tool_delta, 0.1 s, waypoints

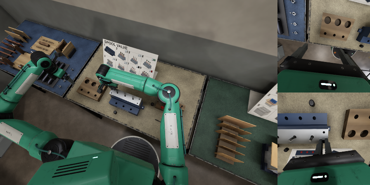R -234 807 384, 0 100 0, -97 0 24, 9. L -531 711 411, 0 100 0, 91 0 -40, 110. Base. Camera 942, -6 92 39, 100 7 0

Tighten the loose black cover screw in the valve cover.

R499500500501499576491 L500500500500499500500 B500500500
